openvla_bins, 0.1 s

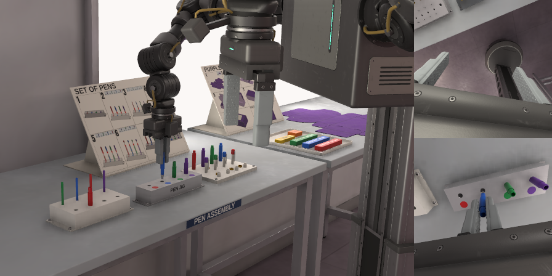R -127 59 1763, -3 97 24, 64 -17 75, 11. L 53 -16 858, -3 97 25, -29 -25 93, 110. Base. Camera 1465, 3 -97 -25

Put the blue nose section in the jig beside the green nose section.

127 131 130 128 128 128 1 128 128 128 128 128 128 255 128 128 128
